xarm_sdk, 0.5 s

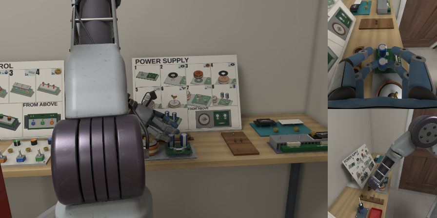R 824 180 68, 46 -70 -55, -83 -56 1, 40, tips 18 -28 147, 18 28 146, -18 17 145, -18 -16 145. Base. Camera -15 -300 476, 81 49 -32, 51 -86 -2
arm.set_servo_cartesian([824.0, 179.9, 68.1, 178.5, -56.4, -54.8])
arm.set_gripper_position(268)
arm.move_thumb(18.4, -27.9, 146.6)
arm.move_index(18.4, 27.9, 146.2)
arm.move_middle(-18.4, 16.9, 145.2)
arm.move_ring(-18.4, -16.2, 145.2)
base.move(0.0, 0.0, 0.0)

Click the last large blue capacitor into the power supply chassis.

arm.set_servo_cartesian([823.9, 180.1, 69.8, 178.5, -56.4, -54.8])
arm.move_index(18.4, 27.9, 146.1)
arm.move_middle(-18.4, 25.1, 145.7)
arm.move_ring(-18.4, -24.4, 145.6)
base.move(-0.2, -0.2, 0.0)
